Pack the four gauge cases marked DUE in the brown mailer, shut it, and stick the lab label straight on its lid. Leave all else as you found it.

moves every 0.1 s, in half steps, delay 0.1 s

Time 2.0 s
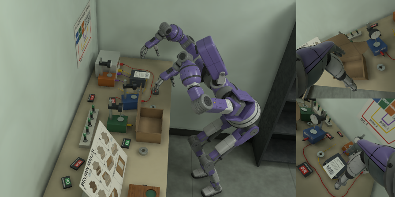C538 R518796745500600500405500467096t515488623i521606624m504606625r487607622e588791791 L540788644500600500595500533096t515512623i521394624m504394625r487393622e587777592

hold
R500494500 L500494500
R502480501e506476501 L502480501e503482502
R502462501e512454502 L503462502e505466503
R502450501499500502500e515438502 L502450501499500502500e507456504
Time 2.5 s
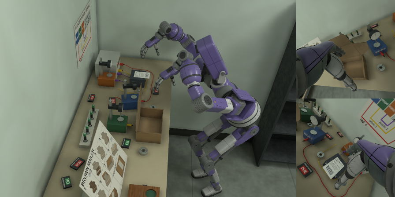C538 R518793745500600500405500467096t515488623i521606624m504606625r487607622e589789791 L540785645500600500595500533096t515512623i521394624m504394625r487393622e588776592

R501446498e516432500 L500446500e505454507
R500448500e513436498 L500448500e505456507
R500452500e511440497 L500452500e506458506
R500464500e510450499 L498464499e503466502
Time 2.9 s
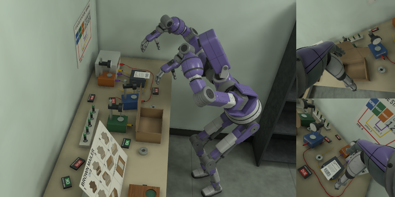C538 R519782745499600499405499467096t515488623i521606624m504606625r487607622e592775791 L540773645499600499595501533096t515512623i521394624m504394625r487393622e589766594

R498468499e509454500 L498468499e502468501
R498476499e506462501 L498476499e503474499
R498490499501500498500e502478501 L498490499501500498500e503484499
Re500492500 Le500498500
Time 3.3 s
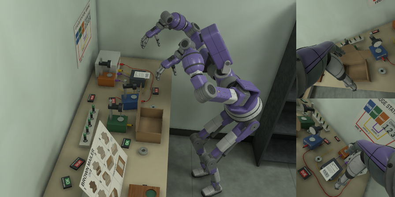C538 R518776745499600500405499467096t515488623i521606624m504606625r487607622e594765791 L540767644500600499595501533096t515512623i521394624m504394625r487393622e590759594

hold
hold
hold
B501500502
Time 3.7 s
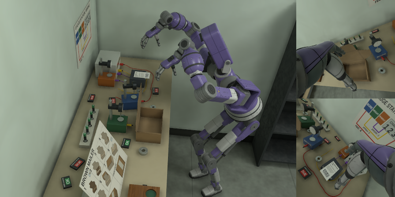C538 R518776745500600500405500467096t515488623i521606624m504606625r487607622e594764791 L540768644500600500595500533096t515512623i521394624m504394625r487393622e590759594

B509497512
B523494529
R491504500 L491504500 B536491546
B545490557
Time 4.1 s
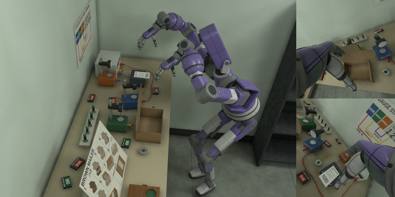C538 R510775737499600500407499462096t515488623i521606624m504606625r487607622e585764788 L537767638500600500593500538096t515512623i521394624m504394625r487393622e589758591

B547489561
B541490553
B530493539
B515497520
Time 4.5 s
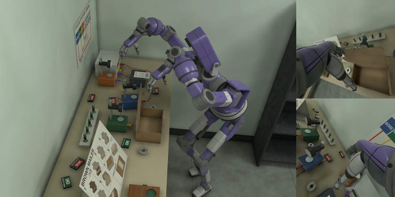C538 R484776712500600500414500449096t515488623i521606624m504606625r487607622e549764772 L526768618500600500586500551096t515512623i521394624m504394625r487393622e586759579

hold
hold
hold
hold
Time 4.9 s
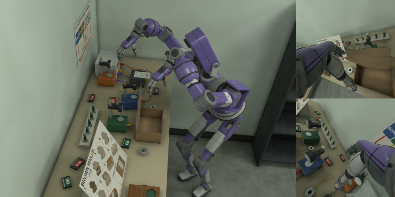C538 R481776706500600500416500446096t515488623i521606624m504606625r487607622e542764768 L526767613500600500584500554096t515512623i521394624m504394625r487393622e586759576

hold
hold
hold
hold
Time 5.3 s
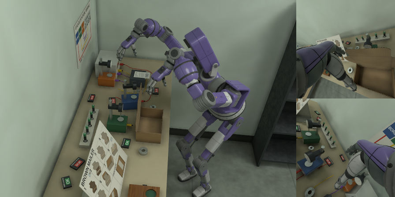C538 R480776706500600500416500446096t515488623i521606624m504606625r487607622e542764768 L525768613500600500584500554096t515512623i521394624m504394625r487393622e586759576

R495506504498498499500
R488514514497496498500
R478528527494492499500e500532512
R469542535492486498500e499544513
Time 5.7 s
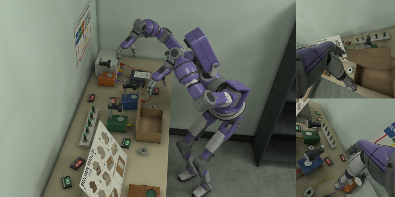C538 R479777707501600499417500444096t515488623i521606624m504606625r487607622e542766768 L525768613500600500584500554096t515512623i521394624m504394625r487393622e586759576

R463558534491480500500e491556509
R455574527491476500500e485568503
R451588514487470502500e474574497
R450594495488466505500e471578486
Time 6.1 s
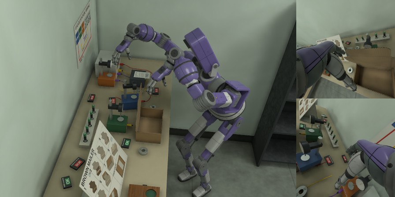C538 R470792714502600491427496432096t515488623i521606624m504606625r487607622e540778770 L525768613500600500584500554096t515512623i521394624m504394625r487393622e586759576

R454594472491462509500e462572474
R456596455493462508500e459566463
R463582440493462512500e457554458
R468568434497464514500e462538458
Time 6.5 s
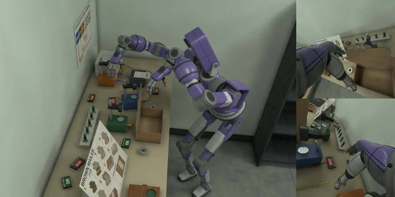C538 R460811707501599484449487415096t515488623i521606624m504606625r487607622e533794765 L525768613500600500584500554096t515512623i521394624m504394625r487393622e586758576

R475556438499468513500e469526462
R482536451499476511500e475518467
R490524465498484508500e485516478
R496512482e493504492
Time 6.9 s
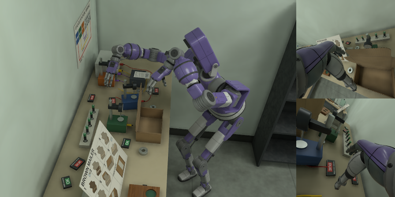C538 R455822694496598482470482406096t515488623i521606624m504606625r487607622e525800756 L525768613500600500584500554096t515512623i521394624m504394625r487393622e586759576

R498504495501498503500e500498500
hold
hold
hold
R505530480506484494500
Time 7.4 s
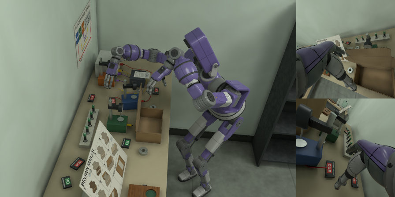C538 R455823693495598482472481406096t515488623i521606624m504606625r487607622e524801755 L525768613500600500584500554096t515512623i521394624m504394625r487393622e586759576

R507560458511468488500
R509574452517460486500
R510574457518458487500
R511574472518460489500
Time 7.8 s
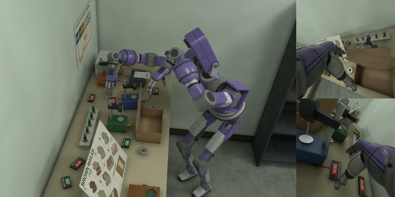C538 R456831688502599487486487402096t515488623i521606624m504606625r487607622e518806745 L525768613500600500584500554096t515512623i521394624m504394625r487393622e586759576

R507572483514468492500
R503562495508482498500
R501548498
R500526500
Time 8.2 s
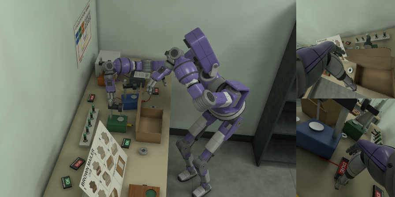C538 R458848683511599500512499401096t515488623i521606624m504606625r487607622e514809732 L525768613500600500584500554096t515512623i521394624m504394625r487393622e586759576

R500508500500502500500
hold
hold
Rt500502501i500498501m500497500r500497500
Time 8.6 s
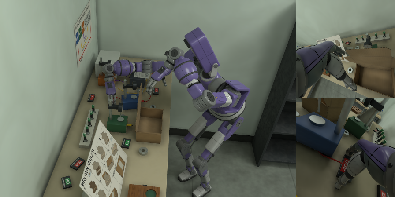C538 R458851683511599500512499401096t515488623i521606624m504606625r487607622e514811732 L525768613500600500584500554096t515512623i521394624m504394625r487393622e586759576

Rt500508501i500492501m500492500r500492500
Rt500511501i500489501m500488500r500488500
Rt500512500i500487500m500488500r500488500
Rt500509500i500493500m500494500r500494500
Rt500506501i500498500m500499500r500495500
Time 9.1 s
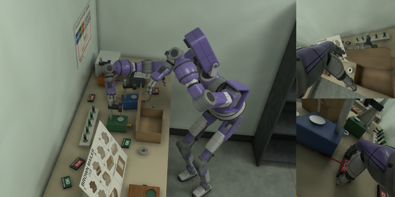C538 R458851683511599500512499401083t515498624i521595626m504596625r488596622e514811733 L525768613500600500584500554096t515512623i521394624m504394625r487393622e586759576

Rt500514501i500495501m500498500r500499500
Rt500521501i500491501m500496500r500498500
Rr500497500
Rt500520500i500488501m500494500
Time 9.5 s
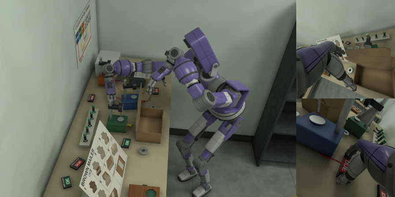C538 R458851683511599501512499401077t516501625i521593625m504594625r487594621e514811733 L525768613500600500584500554096t515512623i521394624m504394625r487393622e586759576

Rt499520500
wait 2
R485488498
R471474495
R470460492
R478452494
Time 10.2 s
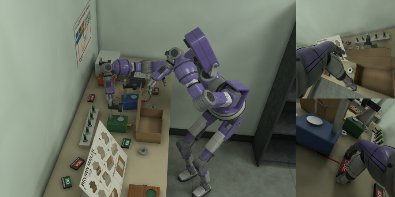C538 R455849683511599500512499401077t515501625i521593626m504593625r487594621e512808729 L525768613500600500584500554096t515512623i521394624m504394625r487393622e586759576

R489466499
hold
hold
hold
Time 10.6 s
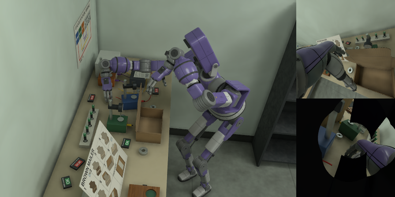C538 R453842682511599500512499401077t515501625i521593626m504593625r487594621e510804724 L525768613500600500584500554096t515512623i521394624m504394625r487393622e586759576

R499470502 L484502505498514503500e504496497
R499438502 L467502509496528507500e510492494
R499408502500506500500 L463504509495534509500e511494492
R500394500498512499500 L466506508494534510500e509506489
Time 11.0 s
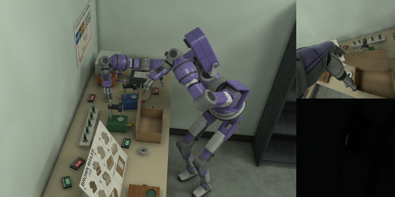C538 R452834682511599500511499401077t515501625i521593626m504593625r487594621e510801724 L521768614497600498590503543096t515512623i521394624m504394625r487393622e586758576

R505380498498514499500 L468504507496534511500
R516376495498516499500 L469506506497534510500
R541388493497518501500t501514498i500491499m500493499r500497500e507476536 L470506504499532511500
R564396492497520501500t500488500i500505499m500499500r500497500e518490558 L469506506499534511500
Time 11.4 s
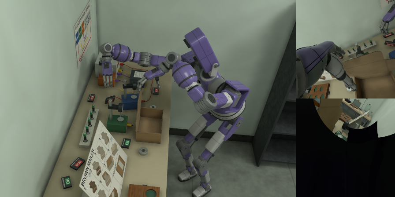C538 R455808681511599498500498400050t515520625i521581626m504588625r487590621e509792725 L513769616489599496598511519096t515512623i521394624m504394625r487393622e587760574

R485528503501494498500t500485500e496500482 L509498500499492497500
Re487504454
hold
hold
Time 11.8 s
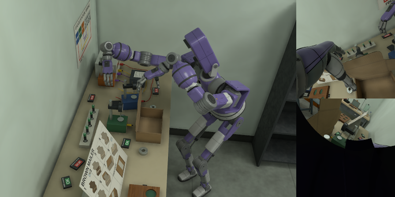C538 R454809682512599498501498400064t515507625i521587626m504587625r487588621e509791725 L513769616490599496598511519096t515512623i521394624m504394625r487393622e587761574

hold
R506532494500506504500
R509564489501512507500
R514580487501516510500
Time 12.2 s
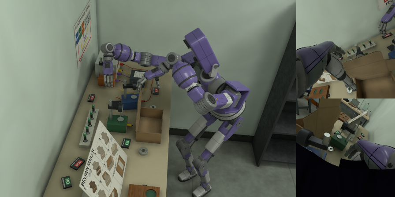C538 R455811681510599498499498400065t515507624i521587625m504587625r487588621e509793727 L514769616489599496598511519096t515512623i521394624m504394625r487393622e587761574

R517582486502518513500
R517578486500516512500
R514566487500512509500
R509540491
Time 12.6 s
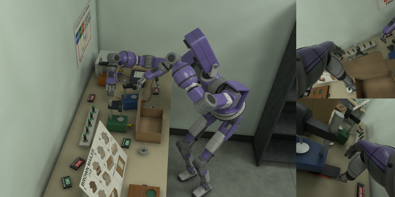C538 R458830678501600499486499401065t515507624i521587625m504587625r487588621e515805739 L514769616490599496598511519096t515512623i521394624m504394625r487393622e587761574

hold
R500502500
hold
hold
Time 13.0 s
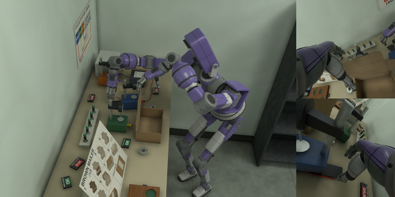C538 R459833677499600499485499401065t515507624i521587625m504587625r487588621e517807742 L514769616490599496598511519096t515512623i521394624m504394625r487393622e587761574

hold
R496530500502482501500t500501500i500499500m500499500r500499500
R493560501502466501500
R493570501503462499500
R496562500503468499500
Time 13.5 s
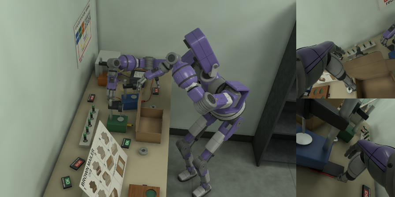C538 R458839677499600499497499400064t515507624i521586625m504587625r487587621e516809739 L514769616490599496597511519096t515512623i521394624m504394625r487393622e587761574

R500552500500480500500
R502540501
R501522503
hold
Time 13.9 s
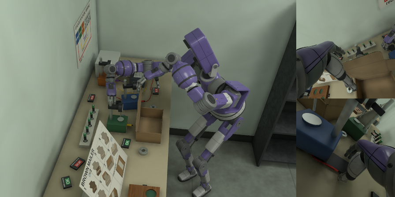C538 R458850677500600499513499401064t515508624i521586625m504586625r488587622e515813734 L514769616490599496597511519096t515512623i521394624m504394625r487393622e587761574

R500500500
hold
Rt500502500i500498500m500497500r500497500
R499502502t500508500i500492500m500492500r500492500
R497504501t500512500i500488500m500488500r500488500
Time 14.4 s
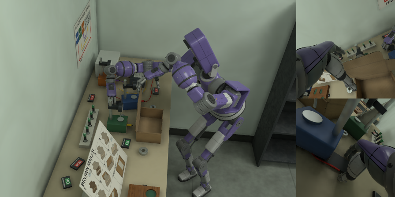C538 R458851678500600499512499401063t515508624i521586625m504586625r488586622e515813734 L514769616490599496598511519096t515512623i521394624m504394625r487393622e587761574

Rt500511500i500488500m500488500r500488500
Rt500510500i500489500m500489500r500489500
Rt500499500i500499500m500500499r500495500
Rt501514498i500494499m500498499r500498500
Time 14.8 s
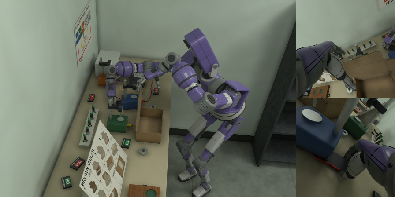C538 R457852678500600499512499401042t515516625i521574626m504573626r487573622e515813734 L514769616490599496598511519096t515512623i521394624m504394625r487393622e587761574

Rt502529493i500487497m500495498r500497499
Rt503538488i499481495m500490497r500495499
hold
Rt502538487i499477493m501487496
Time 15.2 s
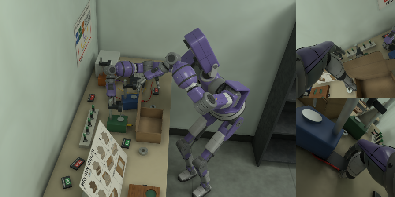C538 R457852678500600499512499401040t516518624i521574626m504573625r487573622e515813734 L514769616490599496598511519096t515512623i521394624m504394625r487393622e587761574

R500502500
hold
hold
R499474502 L487496486502508501500
R499444502500502500500t501537488m500488497 L477492471503514499500
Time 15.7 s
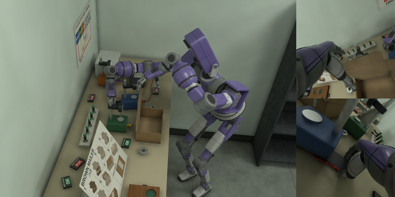C538 R457852678500600499512499401040t516519625i520573625m504573625r487572622e515813734 L514769616490599496598511519096t515512623i521394624m504394625r487393622e587761574

R500410500500510500500e494464506 L472490464503518499500
R500388500502518501500t500536488i500478494r501495499e492454507 L471490466502518501500
R498374499500522500500e491450504 L470490467503518502500
R500378500501524498500t500534489i500479495e490454497 L474494469504516500500
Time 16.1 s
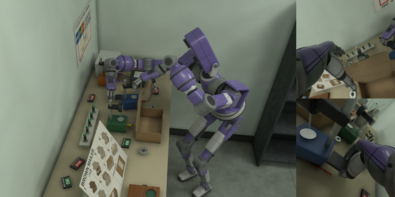C538 R457834678499600500505500400040t516518625i520573625m503573625r487572622e514806735 L508767609489599499599511507096t515512623i521394624m504394625r487393622e587763573

R503374499500528500500m501489497e490452497 L482496479502510501500
R509376496500530500500t499534490i500480495e493452496
R522382494500532500500t499533490e495454497
R536384493500532500500i500481495
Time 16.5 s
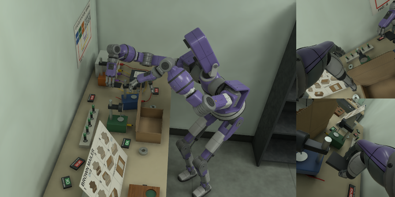C538 R457811678499600500488500401040t516518625i521573626m504573625r487572622e512796735 L504766605489599502599511500096t515512623i521394624m504394625r487393622e586764573

R558394487500534500500
R577408481500536500500t500532491m500490497
R596430476500536500500
R608450471498536499500e505478512
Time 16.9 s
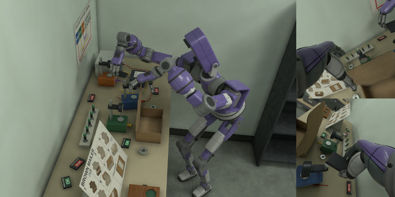C538 R467788675499600500464500407040t515518625i521573626m504573625r487572622e512788736 L504766605489599501599511500096t515512623i521394624m504394625r487393622e586764573

R615468466499538497500e508472518
R619482464499540497500e510458515 Le500498500
R614498456499538497500e507452504
R610514447499538497500e504442489
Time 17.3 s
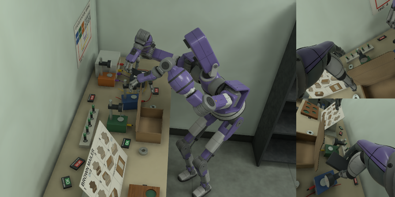C538 R493778668499600501437500422040t515518625i521573626m504573625r487572622e514782739 L504766605489599501599511500096t515512623i521394624m504394625r487393622e586764573

R604528437499538497500e501434473
R594538434498538499500e497434448 L500500500
R589548431498538499500e494434428
R581558429499538497500e493442407
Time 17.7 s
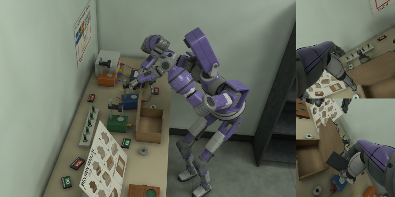C538 R516783656499600501418500443040t515518625i521573626m504573625r487572622e514769733 L504766605489599501599511500096t515512623i521394624m504394625r487393622e586764573

R561566424499536497500e499448396
R541576418500536500500e499466383
R519582412500534500500e504476386
R500588410498532499500e509492390
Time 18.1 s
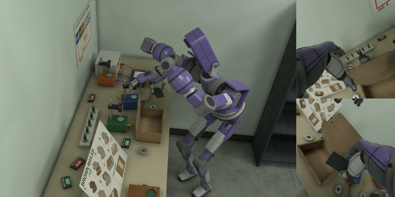C538 R529797640499600501405500467040t515518625i521573626m504573625r487572622e513758711 L504766605489599501599511500096t515512623i521394624m504394625r487393622e586764573

R476586411497532501500e506516400
R460586416497530501500t500533490m501489497e502538410
R454588426497528501500e502548423
R457594437497526501500e502558430
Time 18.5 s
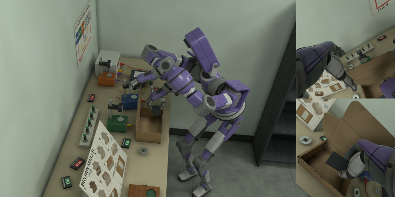C538 R526816621500600502400500490040t515518625i521573626m504573625r487572622e515760688 L504766605489599501599511500096t515512623i521394624m504394625r487393622e586764573

R470604456497522501500e501560445
R481604476497518501500
R491594491498512499500
R497574496
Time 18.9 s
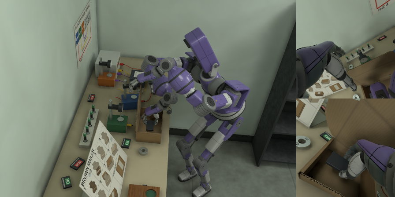C538 R519837611499600501400499507040t515518625i521573626m504573625r487572622e515773676 L504766605489599501599511500096t515512623i521394624m504394625r487393622e586764573

R500556500
R500538500
R500520500
R500506500
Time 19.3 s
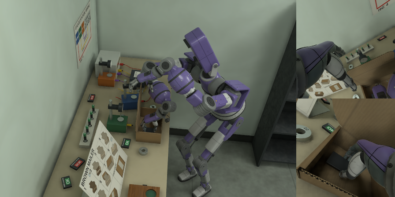C538 R519850611500600501400500509040t515518625i521573626m504573625r487572622e515781674 L504766605489599501599511500096t515512623i521394624m504394625r487393622e586764573

Rt502534490
hold
Rt501526494i499486497m500492498r500496499
Rt500509499i500495499m500497499r500499500
Rt500499500i500501500m500501500r500501500
Rt500499500r500502500
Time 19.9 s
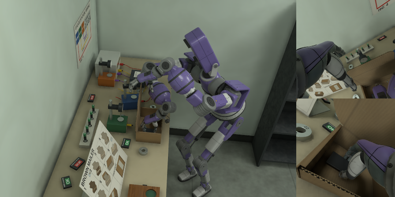C538 R519851611500600501400500509041t515517625i521573626m504573625r487572622e515781674 L504766605489599501599511500096t515512623i521394624m504394625r487393622e586764573

Rt500499500i500502500m500502500r500502500
Rt500499500i500503500m500503500r500503500
Rt500496499i500506500m500506500r500506500
Ri500507500
Rt500499500i500507500
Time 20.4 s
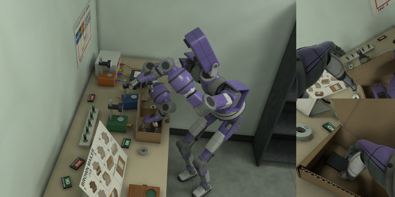C538 R519851611500600501400500509046t515514625i521575625m504576625r487576622e515781674 L504766605489599501599511500096t515512623i521394624m504394625r487393622e586764573

Rt500502500
R500496500
R500474500e503480499
R501444503i500499500e502464505
